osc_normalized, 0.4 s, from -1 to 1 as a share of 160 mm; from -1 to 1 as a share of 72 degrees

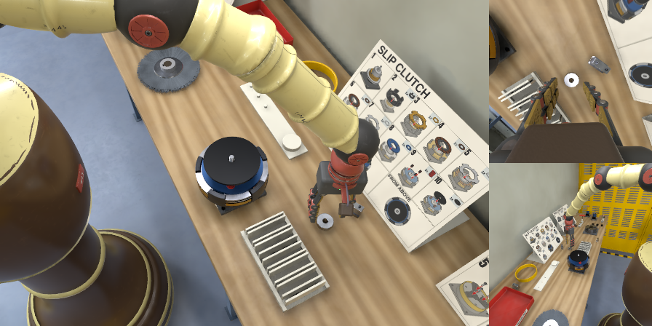R 755 -95 75, -1 0 -100, 99 -11 -1, 56. Base. Camera 519 -505 962, 5 53 -84, 99 -10 0

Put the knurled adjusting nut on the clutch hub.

[-0.004, 0.000, -0.020, 0.000, 0.000, 0.000, 0.15, 0.000, 0.000, 0.000]
